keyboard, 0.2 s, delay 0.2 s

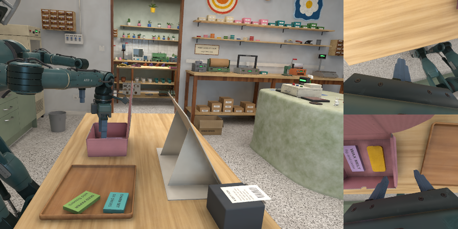R -258 330 968, -4 100 0, 37 1 -93, 69. L -500 312 1450, 2 100 -10, -29 -9 -95, 0. Base. Camera 1244, 1 24 97, 100 -5 0

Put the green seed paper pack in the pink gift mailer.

R> d4 f2 s53 i1 q7 l1
